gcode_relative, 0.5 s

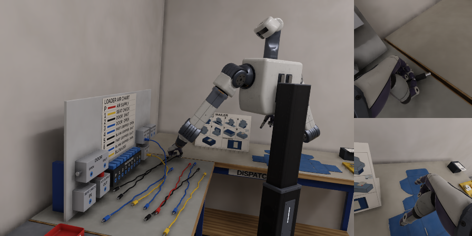R 391 -460 228, 36 4 -93, 10 -99 0, 72, tips 15 -12 123, 15 105 124, 6 43 74, -10 40 66, -22 39 60. L 570 178 10, 12 -34 -93, -95 -32 0, 0, tips 18 -34 106, 19 -50 108, 6 -43 73, -10 -40 65, -21 -39 59. Base. Camera -927 1199 574, 82 -55 -16, -54 -84 7

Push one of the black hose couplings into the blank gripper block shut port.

T1 G91 G1 X0.0 Y0.0 Z0.0 A0.0 B0.0 C0.0 S71.6
T2 G91 G1 X-0.3 Y-0.4 Z27.7 A0.0 B0.0 C0.0 S0.5
T2 M100 (thumb) 0.1 -1.7 -0.5
T2 M100 (index) 0.5 2.7 -1.6
T2 M100 (middle) 0.1 -0.2 -4.4
T2 M100 (ring) 0.1 0.1 -4.3
T2 M100 (little) 0.3 -0.7 -2.6
